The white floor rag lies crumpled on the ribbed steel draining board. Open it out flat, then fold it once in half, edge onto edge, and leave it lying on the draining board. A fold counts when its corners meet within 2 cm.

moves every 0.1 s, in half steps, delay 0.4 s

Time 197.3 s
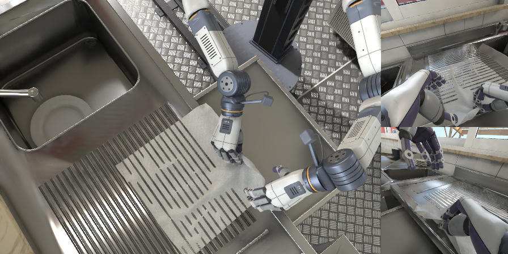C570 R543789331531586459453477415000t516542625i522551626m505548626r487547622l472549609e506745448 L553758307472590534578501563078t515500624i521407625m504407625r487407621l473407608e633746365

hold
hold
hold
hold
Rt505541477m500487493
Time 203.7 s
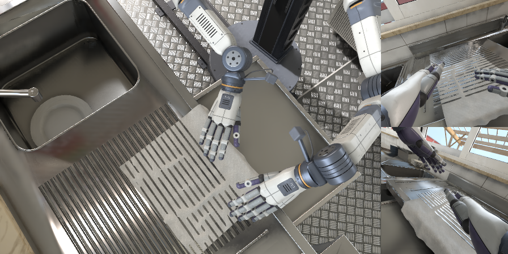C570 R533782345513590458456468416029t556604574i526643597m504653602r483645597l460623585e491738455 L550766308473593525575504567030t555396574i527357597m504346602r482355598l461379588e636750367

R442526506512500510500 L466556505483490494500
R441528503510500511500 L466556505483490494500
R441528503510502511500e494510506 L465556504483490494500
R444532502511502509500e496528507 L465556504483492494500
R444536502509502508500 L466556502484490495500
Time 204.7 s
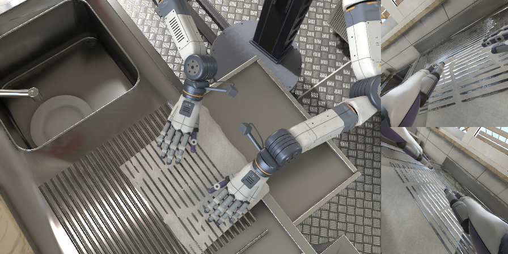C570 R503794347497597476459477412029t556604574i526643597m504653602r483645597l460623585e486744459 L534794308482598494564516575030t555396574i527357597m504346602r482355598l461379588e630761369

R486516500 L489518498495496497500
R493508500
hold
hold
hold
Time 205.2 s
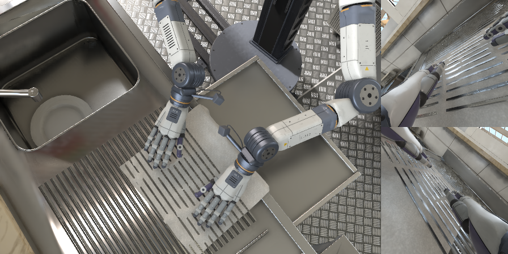C570 R494802347492598480461479410029t556604574i526643597m504653602r483645597l460623585e487747458 L528803307487598484561520577030t555396574i527357597m504346602r482355598l461379588e623765370

L500500500
R500502500 L500502500
R499504502 L502504501
R499506502 L502504501
L502504501
R502504501 L499504502
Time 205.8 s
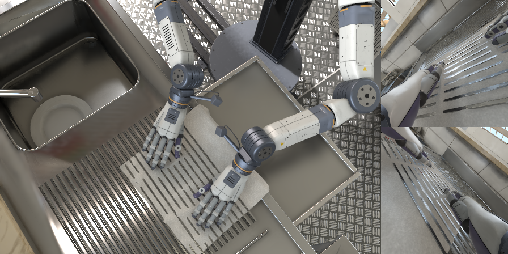C570 R494803347492598480461479410029t556604574i526643597m504653602r483645597l460623585e487747458 L527804307488598484560520577030t555396574i527357597m504346602r482355598l461379588e623766370

R502504501 L499504502
R502506501 L500504500
L502504501
R502504501 L502506501
hold
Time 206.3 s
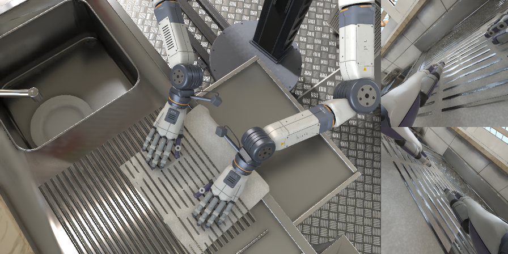C570 R494804348492598480461479410029t556604574i526643597m504653602r483645597l460623585e487748459 L527805308488598484560520577030t555396574i527357597m504346602r482355598l461379588e623766370

R499502502
hold
hold
hold
R500502500
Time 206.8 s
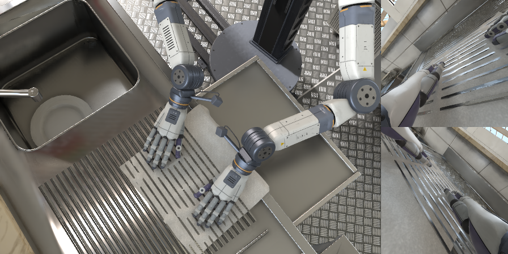C570 R494805348492598480461479411029t556604574i526643597m504653602r483645597l460623585e487748459 L528806308488598484560520577030t555396574i527357597m504346602r482355598l461379588e623766370

L502502501
R502504501 L502504501m501501501
R502504501 L502506501
R502504501
R500504500 L500506500
R500506500
Lm500503503
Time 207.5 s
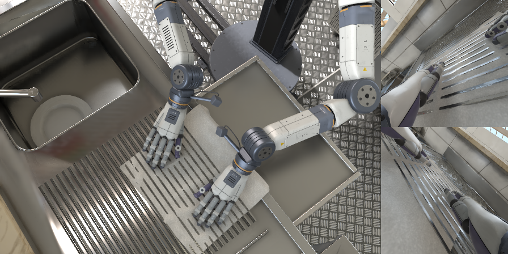C570 R494806348492598480461479411029t556604574i526643597m504653602r483645597l460623585e487748459 L528806308488598484560521577030t555396574i527357597m504346601r482355598l461379588e624767370

R500506500 L500504500
Lm500503504
R499504502m500499502
Rm500498503 L500504500m500504505
hold
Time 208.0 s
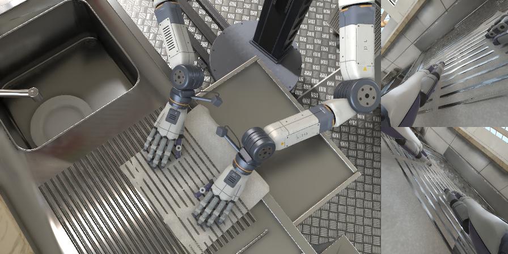C570 R494806348491598480461478411030t556604574i526643597m504654601r483645597l460623585e487749459 L528806308487598483560521577030t555396574i527357597m505345600r482355598l461379588e624767370

Lm500505505
Rm500497504
Rm500496504 Lm500505506
hold
R498504499 L498506499m500505506
R497504498503502499500m499496504 L497506498
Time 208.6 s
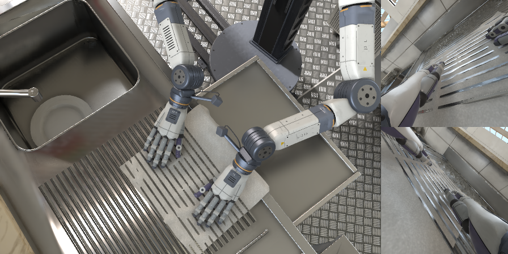C570 R494807349491598480461478411030t556604574i526643597m505655600r483645597l460623585e487749459 L528806308487598483560522577030t555396574i527357597m504346600r482355598l461379588e624767370

R495504497 L493506496503502499500
R493504496m499496505 L490506494m501506506
R490506496501502498500 L488506493
R489506495501504498500 L484508492502502497500
R485506493 L481508493502504497500
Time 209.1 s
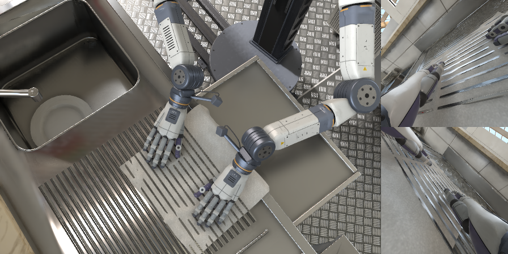C570 R494806348491598480460478411030t556604574i526643597m505654601r483645597l460623585e487749459 L527806308487598483560522577030t555396574i527357597m504346601r482355598l461379588e623767370

R485506493503504499500m499495505 L481508493
R485508493 L482508491504504498500
R487508494 L482508491
R487508494502504497500m499495506 L480510490504504498500
R487506494 L480510490
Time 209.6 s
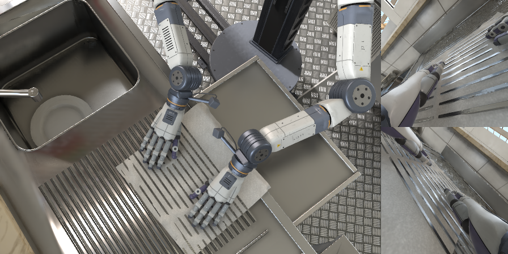C570 R491806347490597480458478412030t556604574i526643597m505654601r483645597l460623585e488749458 L524806306486597482561522576030t555396574i527357597m504347602r482355598l461379588e619767370

R485508493504504498500 L480510490504504498500
R485508493503504499500 L482508491504504498500
R487508494 L483508489
R487508494m499494507 L482510491502504497500
R489508495504502498500 L484510492
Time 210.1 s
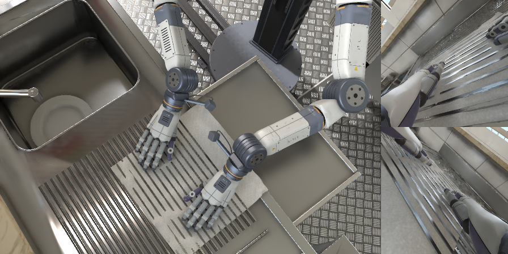C570 R488807346490597480457477413030t556604574i526643597m504654601r483645597l460623585e489749458 L519806304486597483563522574030t555396574i527357597m504346601r482355598l461379588e614767370

R490508496504504498500 L487510494m501506507
R493508496m499493507 L490508494504502498500
R493508496 L492508495
L493508496
hold
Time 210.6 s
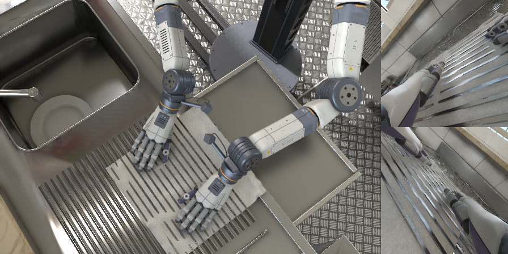C570 R485807345489597480455477414030t556604574i526643597m504654601r483645597l460623585e491749457 L516806302485597483565523572030t555396574i527357597m504346601r482355598l461379588e610766370

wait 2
R500508500 L498506499
R500504500m499493507 L498504499
R500498500 L498496499m501506507
R500490500 L500488500
R502480501 L502478501
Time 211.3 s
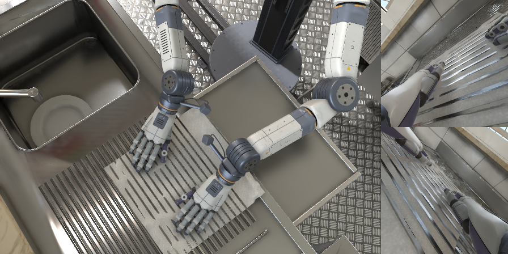C570 R485806345489597480454477414029t556604574i526643597m504654602r483645597l460623585e491749456 L515806302485597483566523572030t555396574i527357597m504346602r482355598l461379588e608766370

R505468503m500496504 L504470500m500504503
R511458509497502501500m500500501 L514460504499502502500m500501500
R518454516493504503500m501505495 L525454509494504506500m499495495
R527450524492506505500m501505494 L540450511493506507500m499494494
R539448532491506504500 L547448511492506509500
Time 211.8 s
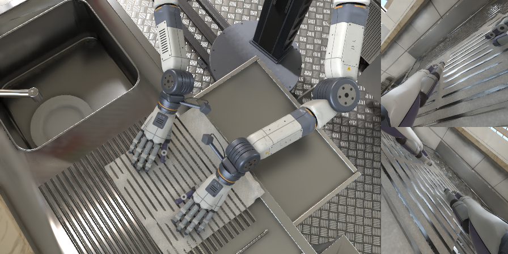C570 R485804345489598481454478414026t556604574i526643597m504648608r483645597l460623585e490747457 L515804302486598484566521572027t555396574i527357597m505352608r482355598l461379588e609764370

R543452537491506504500m500502498 L557454510493506507500
R543460537491506506500 L562460511493506507500e583484500
R543466537491506506500 L561466512495506508500
R543472537491506506500 L560472514495506508500
R543476537492504505500 L561476515494506510500
